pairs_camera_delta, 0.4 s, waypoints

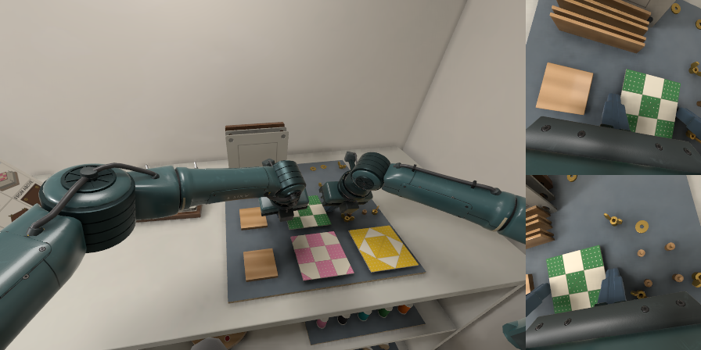R 187 90 648, -14 46 87, 98 -2 17, 0. L 49 104 632, 2 45 89, 99 -16 6, 0. Base. Head -12 38. Camera 495, 0 -79 -61

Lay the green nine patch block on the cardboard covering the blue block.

R: position x=-1 y=+1 z=+1 rotation rx=+0.0 ry=+0.5 rz=+0.0 | L: position x=+0 y=+2 z=+1 | base forward=+0 left=+0 turn_left=+0.0 | head pan=+0.1 tilt=+0.0
